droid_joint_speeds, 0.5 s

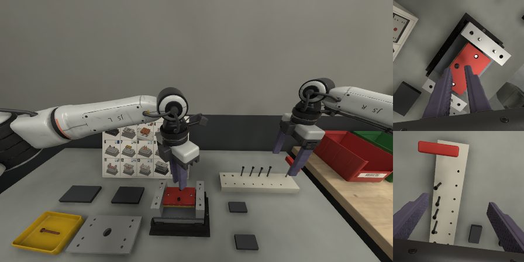R joints 102 51 -94 82 -83 96 -56, 520 -332 179, 0 0 -100, -100 4 0, 102. L joints 97 21 -86 96 -83 96 -151, 437 50 172, 1 0 -100, -73 -68 -1, 22. Torso joints 394. Base. Camera 160 -1 526, 86 -1 -51, -1 -100 0

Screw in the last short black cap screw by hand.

[0.00, 0.00, 0.00, 0.00, 0.00, 0.00, 0.00, 0.20, 0.07, 0.03, -0.05, 0.04, 0.06, -0.05, 1.83, 0.83, 0.002, 0.000, 0.000, 0.000]
